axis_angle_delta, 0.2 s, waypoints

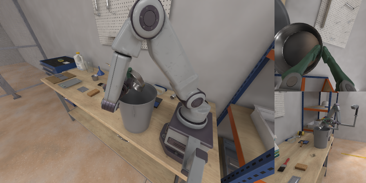R 325 40 392, 35 -93 14, 5 17 99, 2. Camera 49 386 566, 45 -69 -56, -84 -55 0

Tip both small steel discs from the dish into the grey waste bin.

position: 1.4 -0.6 1.6; rotation: 0.93 -0.36 0.00 4.3; gripper: 0.0
